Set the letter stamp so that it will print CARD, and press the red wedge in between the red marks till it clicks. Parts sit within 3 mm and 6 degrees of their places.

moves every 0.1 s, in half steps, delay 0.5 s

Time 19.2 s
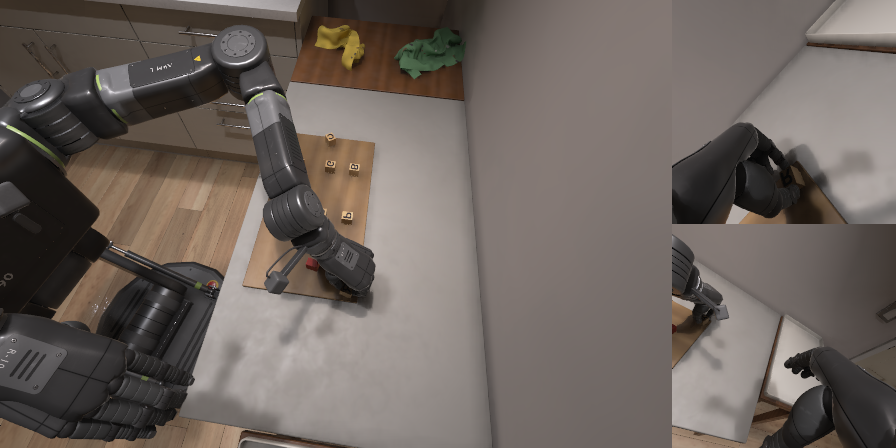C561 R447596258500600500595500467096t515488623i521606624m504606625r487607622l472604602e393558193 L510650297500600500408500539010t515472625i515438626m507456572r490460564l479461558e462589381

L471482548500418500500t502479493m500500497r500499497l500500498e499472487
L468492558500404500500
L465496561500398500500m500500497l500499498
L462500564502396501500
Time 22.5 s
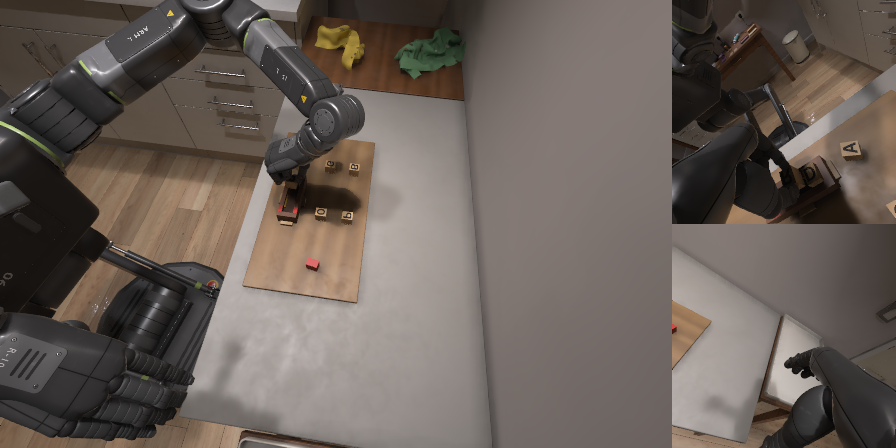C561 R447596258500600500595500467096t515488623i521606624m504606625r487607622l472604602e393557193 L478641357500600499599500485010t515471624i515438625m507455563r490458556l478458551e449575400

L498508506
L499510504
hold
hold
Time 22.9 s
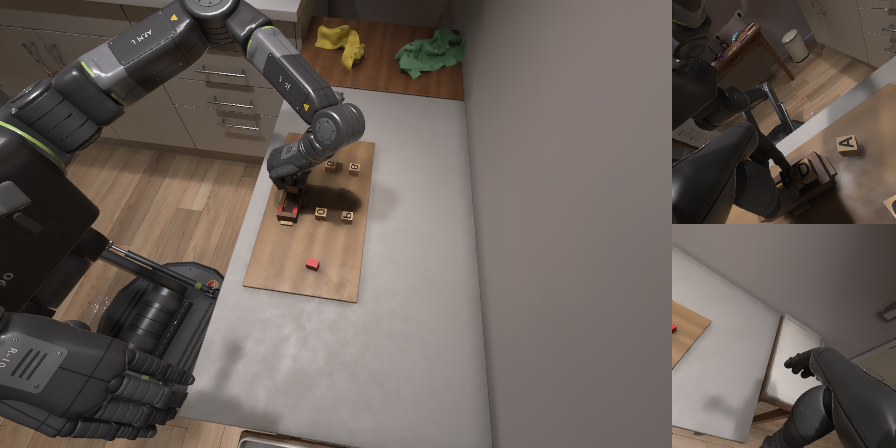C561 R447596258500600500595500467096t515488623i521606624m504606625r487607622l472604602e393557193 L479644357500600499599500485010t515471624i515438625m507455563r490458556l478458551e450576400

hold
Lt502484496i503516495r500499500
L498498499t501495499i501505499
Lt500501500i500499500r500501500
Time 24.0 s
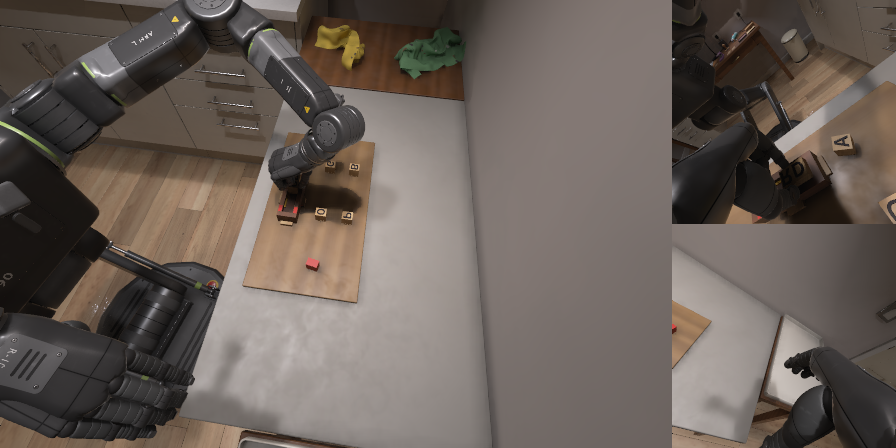C561 R447596258500600500595500467096t515488623i521606624m504606625r487607622l472604602e393557193 L479646358500600499599500485012t515473624i515436626m507455563r490458556l478458551e450577400

L502496532501598498500l500500503e495492503
L500496537501606498500m500500503r500500504l501501503e486490515
L500496537502610499500m500500502r500500502l500500502e479494525
L500496539502612499500r500500502e469500537
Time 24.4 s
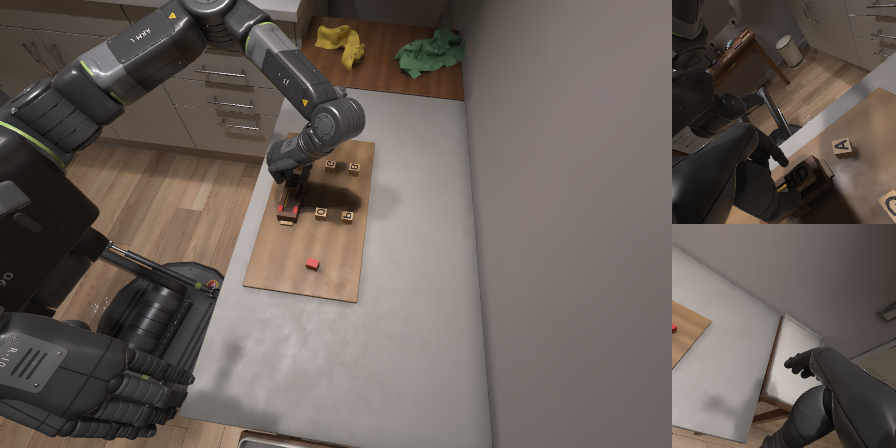C561 R447596258500600500595500467096t515488623i521606624m504606625r487607622l472604602e393557193 L479641359500600499597500477021t515478624i515429626m507455565r490459558l478459552e449576401

L502498538502612499500l500500501e460508549
L502498538500610500500r500500501l501500501e446518564
L501498535500608500500e432532575
L499500535501602498500
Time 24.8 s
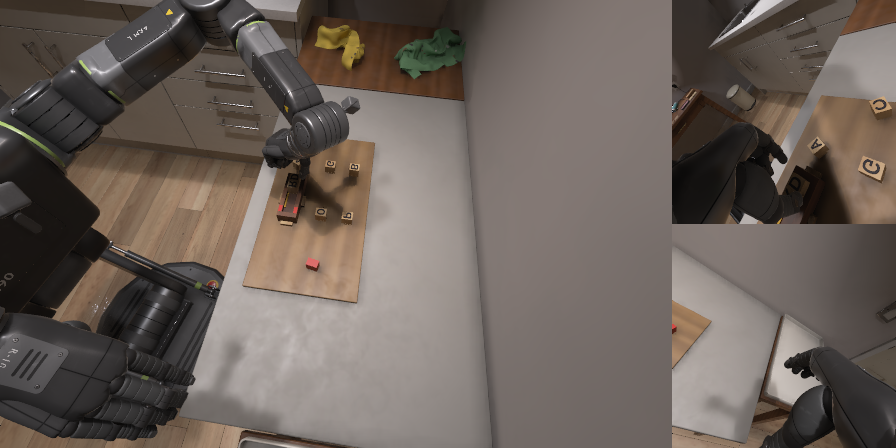C561 R447596258500600500595500467096t515488623i521606624m504606625r487607622l472604602e393558193 L480640365500600499568499427024t515480624i515426626m506457573r490460564l479461557e448574402

L499510527502584499500
L499520520502562499500e447566550
L499526510502536501500
L498522506500516500500
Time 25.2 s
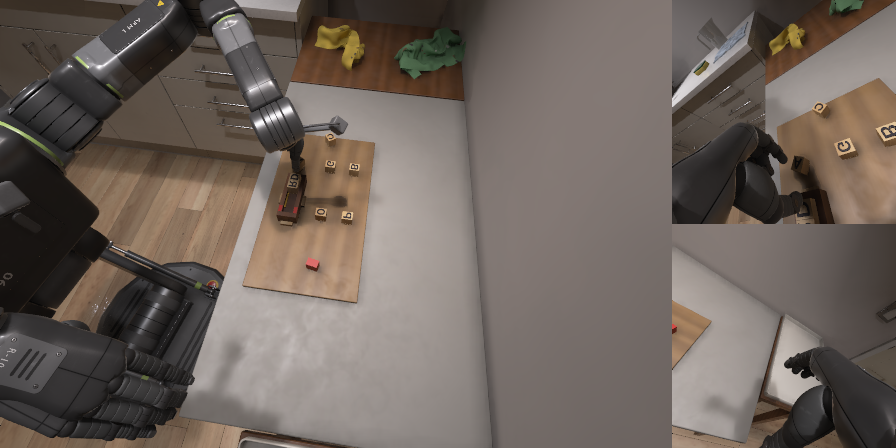C561 R447596258500600500595500467096t515488623i521606624m504606625r487607622l472604602e393557193 L480639371500600500511500401024t515480624i515426626m506457574r490460565l478461559e440575411

L500512500
hold
hold
hold
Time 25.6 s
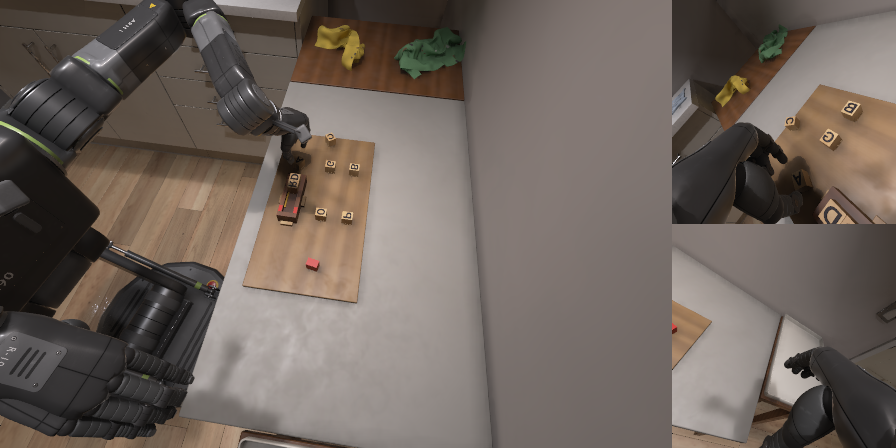C561 R447596258500600500595500467096t515488623i521606624m504606625r487607622l472604602e393558193 L481641378500600500448500415024t515480624i515426626m506457574r490460566l479461559e428585424

L496514499t500495500i500507500
L494528498501500498500
L494530498t500495500i500507499
L496516499t500496500i500507499
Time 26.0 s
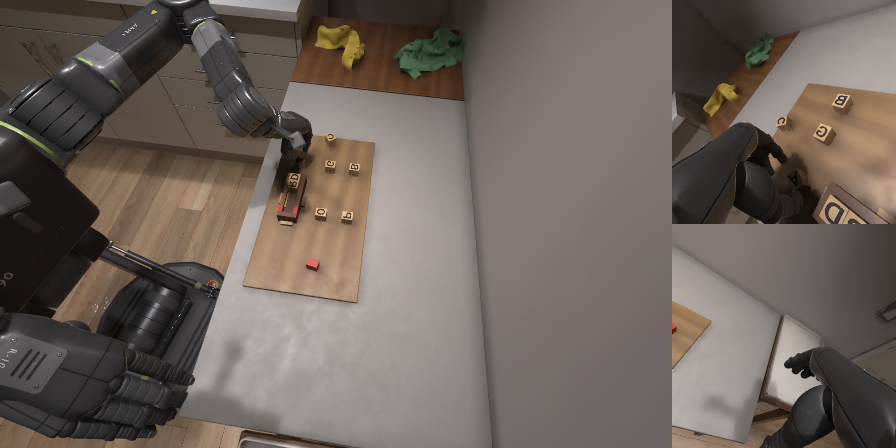C561 R447596258500600500595500467096t515488623i521606624m504606625r487607622l472604602e393558193 L481645379500600500442500419024t515480624i515426626m506457574r490460566l479461559e426589425

L498504499t500496500i500506500
Lt499496500
Lt500499500i500501500
Lt500492498i501508497m500500499r500500499l500500499
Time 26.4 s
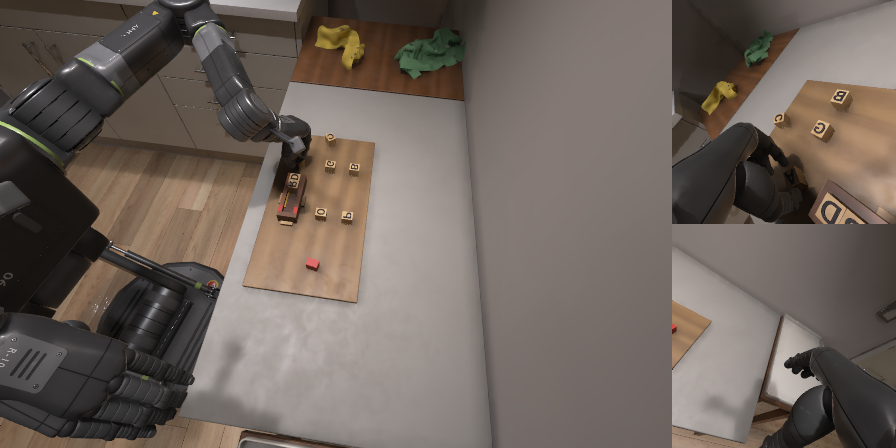C561 R447596258500600500595500467096t515488623i521606624m504606625r487607622l472604602e393558193 L481649379500600500442500419017t516476624i515432626m506457574r490460566l479461559e426589425

Lt501484495i502515494m500500497r500500497l500500498
L498494499t502480494i503519493l501500497
L499484498m500500497r500500497e499506502
L497468497t502480494m500500497r500500497l501500497
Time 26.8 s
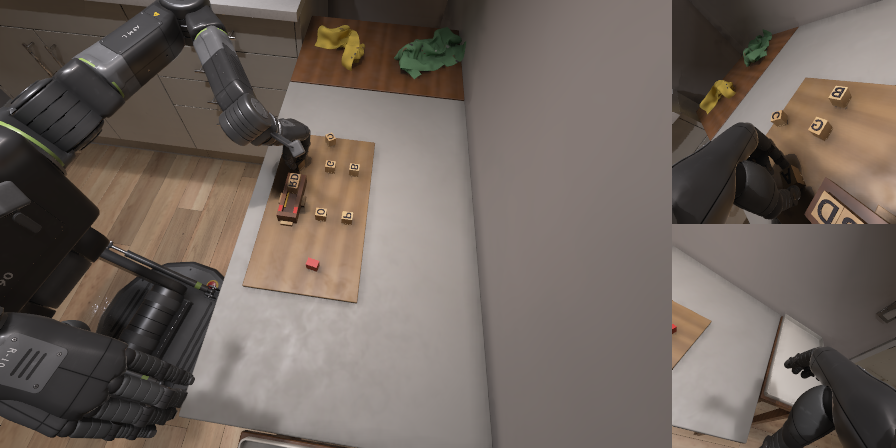C561 R447596258500600500595500467096t515488623i521606624m504606625r487607622l472604602e393558193 L481650379500600500442500419011t515473625i515437626m506457574r490460566l479461559e426590425

L497448495500494500500m500500497r500500497
L498432491500484500500m500500497r500500497l500500498
L497440481500462500500m500500497r500499497l500500498
L493460471500440500500
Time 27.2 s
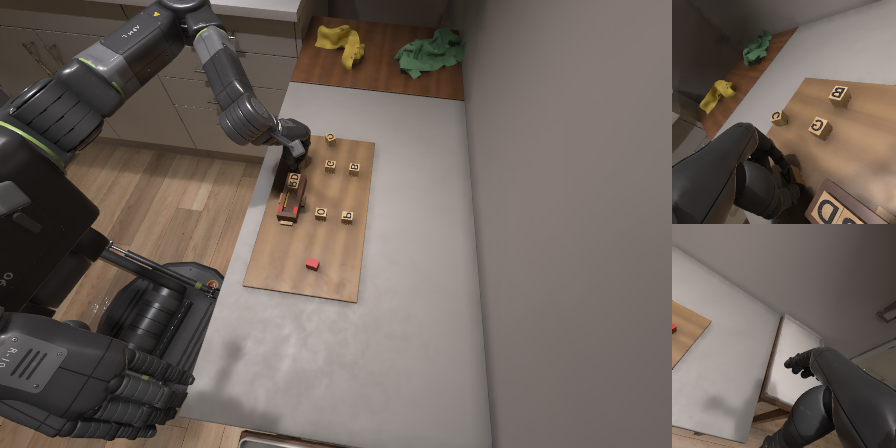C561 R447596258500600500595500467096t515488623i521606624m504606625r487607622l472604602e393558193 L481650379500600500442500419009t515472624i515438625m506457571r490460563l479461557e426590425

L494482461500418500500m500500497r500499498l500499498e576448431
L494492455500404500500e575438421
L494496453499398502500e567444419
L492496454500396500500m500499498r499499499l500499499e555460426
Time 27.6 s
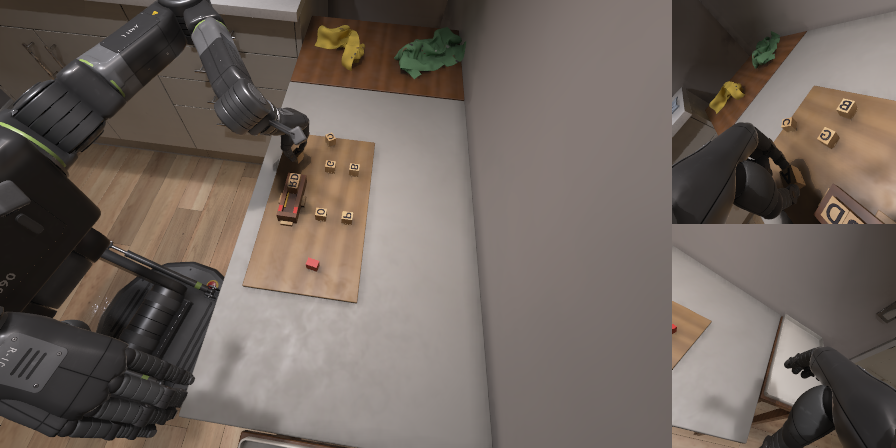C561 R447596258500600500595500467096t515488623i521606624m504606625r487607622l472604602e393558193 L480640378500600500447500415009t515471624i515438625m506456568r490460560l479461554e427589425

L492498454500396500500e544476437
L492498452500396500500
L492498452498398499500r500498499l500499500
L492498454498398499500
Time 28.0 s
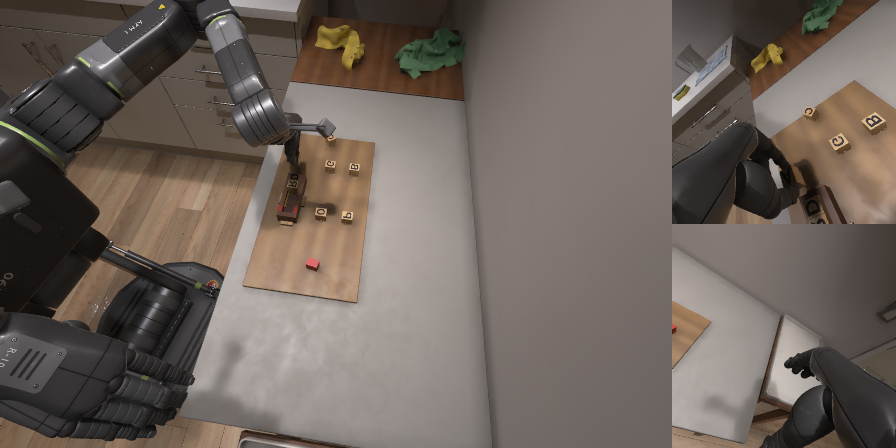C561 R447596258500600500595500467096t515488623i521606624m504606625r487607622l472604602e393557193 L480637371500600500498500400009t515471624i515438625m506456564r490459557l479460552e439579413

L493500457498404499500
L494502461498414499500e506504493
L496506470498436499500
L495506480498456499500
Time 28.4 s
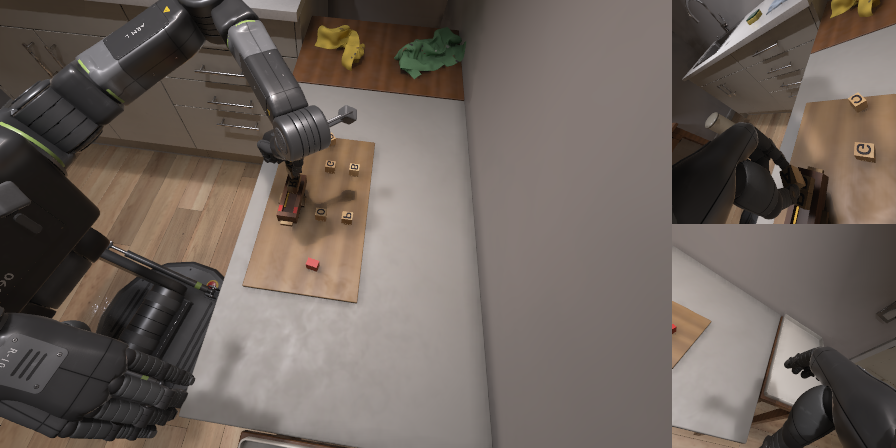C561 R447596258500600500595500467096t515488623i521606624m504606625r487607622l472604602e393558193 L478637362500600501562500421010t515471624i515438625m506455563r490458556l478459551e448573401

L496504491498478499500
hold
hold
hold
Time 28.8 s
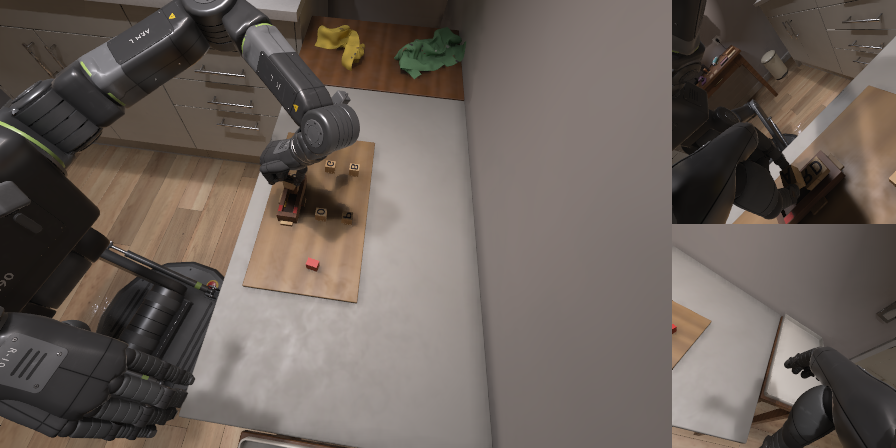C561 R447596258500600500595500467096t515488623i521606624m504606625r487607622l472604602e393557193 L477637354500600501595500470010t515471624i515438625m506455563r490457556l478458551e451575398

L499512498499500502500
L499524498
L499528498
L499520498
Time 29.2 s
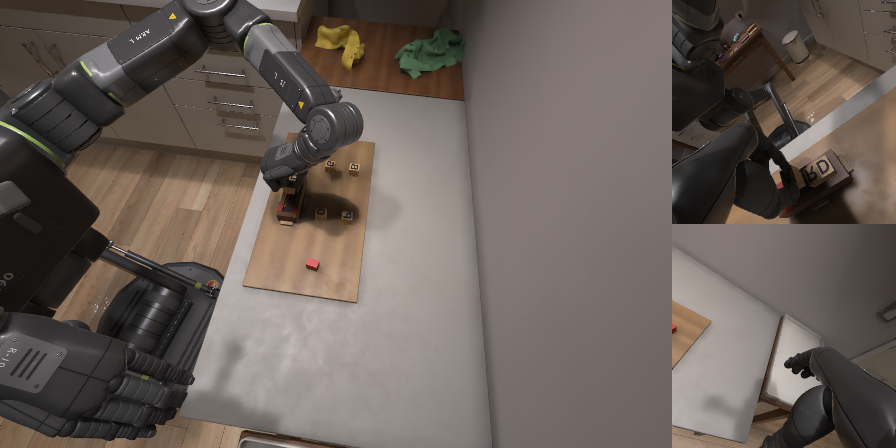C561 R447596258500600500595500467096t515488623i521606624m504606625r487607622l472604602e393557193 L477638352500600500599500484010t515471624i515438625m506455563r490457556l478458551e451575398

L499512498500500500500
L500506500
L501504502
L500506506
L498508506
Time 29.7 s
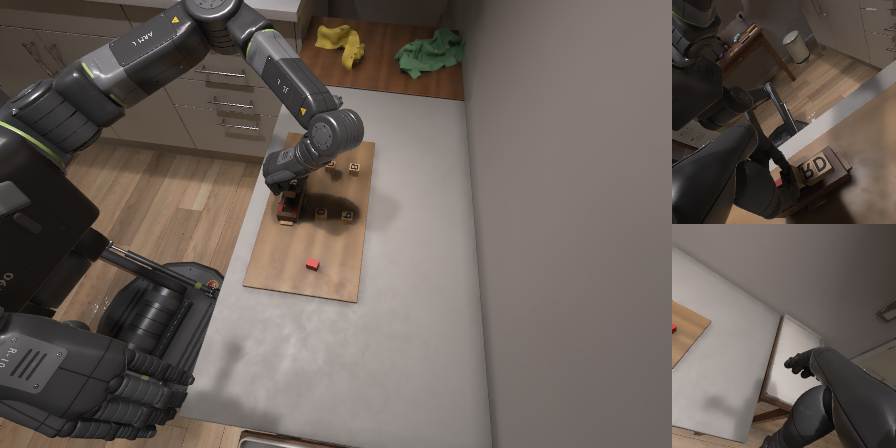C561 R447596258500600500595500467096t515488623i521606624m504606625r487607622l472604602e393557193 L477642352499600500599501484010t515471624i515438625m506455563r490457556l478458551e451577398

L497508503
hold
L498502501
hold
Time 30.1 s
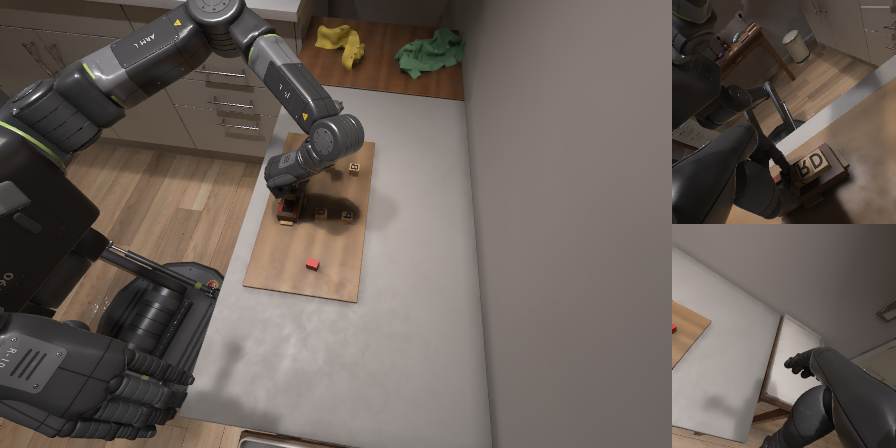C561 R447596258500600500595500467096t515488623i521606624m504606625r487607622l472604602e393557193 L478644352499600500599501484010t515471624i515438625m506455563r490457556l478458551e452578397

hold
L498498499t501490497i501509497
Lt501500500i500501500
L498496499t500501500i500499500
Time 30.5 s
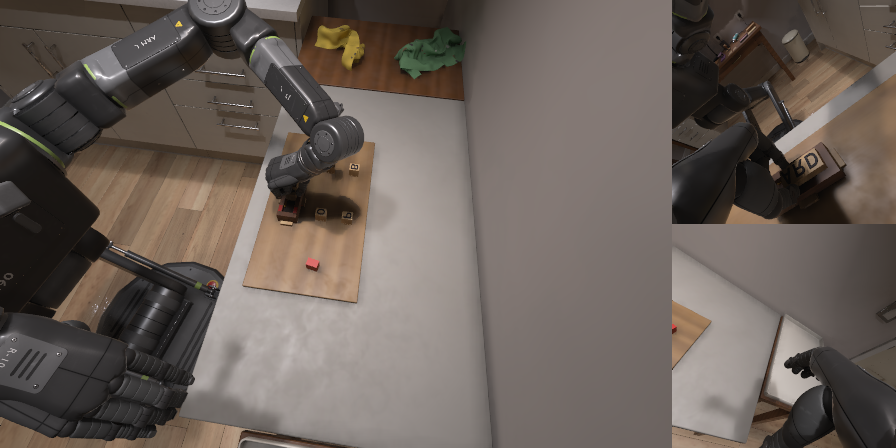C561 R447596258500600500595500467096t515488623i521606624m504606625r487607622l472604602e393557193 L478646353499600500599501484010t515471624i515438625m506455563r490457556l478458551e452579398

L498494499t500501500i500499500
L498484499t500502500i500498500
L499474502500502500500t500502500i500498500
L506464516500510500500t500508500i500491500m500501504r500502504l500501503
L515466535500522500500t500506500r500501503
L531476568501540498500m500500506r500502506l501502505e492490508
L544488597501558498500m500500506r500501504l500500503e491494512
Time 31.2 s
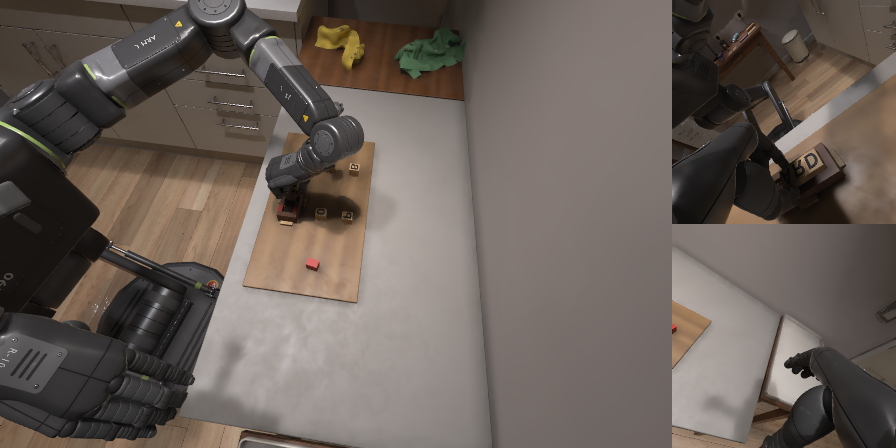C561 R447596258500600500595500467096t515488623i521606624m504606625r487607622l472604602e393558193 L478646353499600500599501484013t515473624i515436625m506455563r490457556l478458551e452579398

L555496618502570499500i500499500m500500506r500500504l500500503e484498521
L561496628502578499500m500500504r500500502e481500526
L562498631502578499500r500500502l501500502e478500529
L559498626502576499500m500500501r500500502
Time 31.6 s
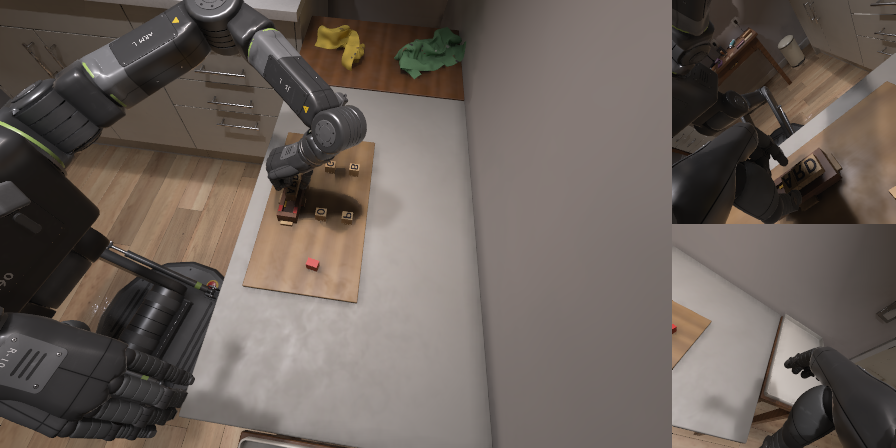C561 R447596258500600500595500467096t515488623i521606624m504606625r487607622l472604602e393557193 L479641356499600499598501478022t515479624i515428625m506456566r490458559l478459553e451577399

L547510604502562499500r500500502
L536520576502546499500r500501501l500501501
L520524543502526499500
L508522517502512499500
